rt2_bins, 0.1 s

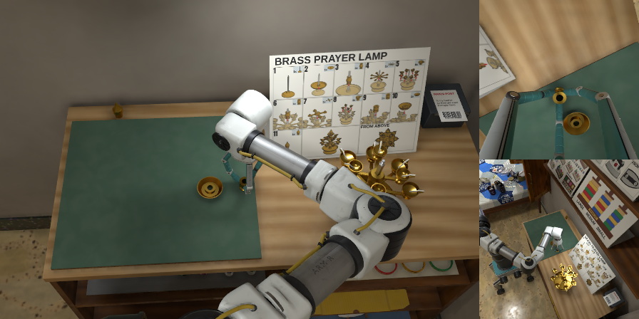R 562 -316 39, 0 0 -100, -55 84 0, 20, tips 0 -16 198, 14 8 199, -14 9 199. Base. Camera -124 -221 1183, 55 -6 -83, -7 -100 3

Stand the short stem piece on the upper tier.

0 128 128 135 128 128 128 247 128 128 128 128 128 128 128 128 128 128 128 128
